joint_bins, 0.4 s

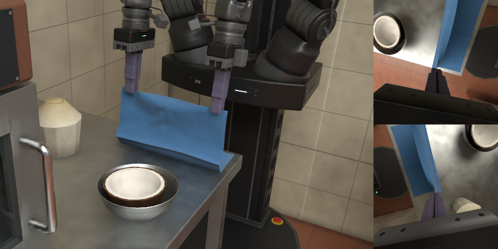R joints -10 16 6 119 -31 49 -54, 458 -129 157, 11 0 -99, 99 0 11, 2. L joints -29 16 -9 122 -29 44 -50, 455 97 157, 18 0 -98, -98 0 -18, 2. Torso joints 561. Camera 1314 420 532, -83 -38 -42, -44 90 6

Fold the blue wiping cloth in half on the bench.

124 150 113 126 89 82 156 0 97 151 84 143 51 56 202 0 128
